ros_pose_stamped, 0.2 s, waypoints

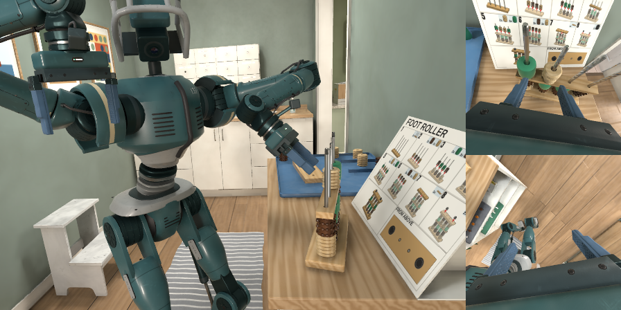R 259 -326 345, 0 0 -100, 0 -100 0, 110. L 473 117 180, 68 26 -68, 35 -94 0, 60. Base. Camera 841 -560 408, -66 71 -25, 74 67 -7
right_pose: {position: {x: 0.2594, y: -0.3264, z: 0.3452}, orientation: {x: -1.000, y: 0.000, z: 0.000, w: 0.000}}
right_gripper: {position: 0.1100}
left_pose: {position: {x: 0.4734, y: 0.1174, z: 0.1796}, orientation: {x: -0.903, y: -0.163, z: -0.391, w: 0.071}}
left_gripper: {position: 0.0598}
base: {forward: 0.0000, left: 0.0000, turn_left: 0.000}

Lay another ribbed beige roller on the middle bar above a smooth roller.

right_pose: {position: {x: 0.2592, y: -0.3259, z: 0.3455}, orientation: {x: -1.000, y: 0.000, z: 0.000, w: 0.000}}
left_pose: {position: {x: 0.4529, y: 0.1570, z: 0.1806}, orientation: {x: -0.905, y: -0.151, z: -0.392, w: 0.066}}
left_gripper: {position: 0.0625}
